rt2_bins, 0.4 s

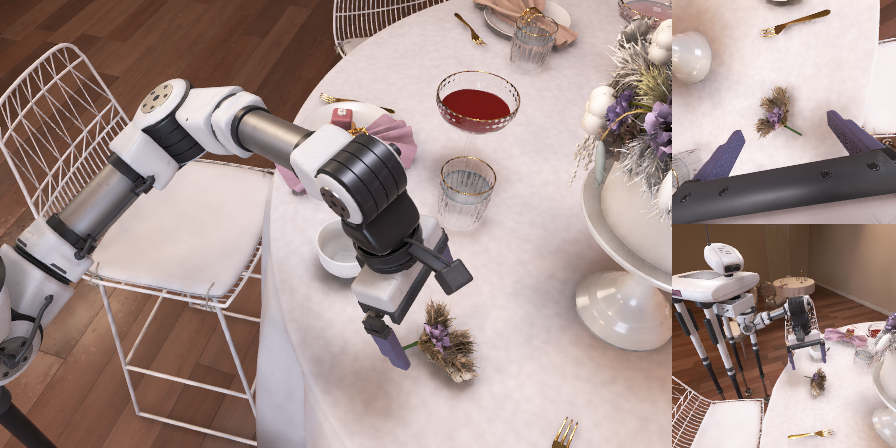R 718 -243 123, 29 -22 -93, -84 -52 -14, 110. Camera 458 -532 715, 29 59 -75, 90 -44 1

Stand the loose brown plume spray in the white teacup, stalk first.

0 140 129 121 128 128 126 0
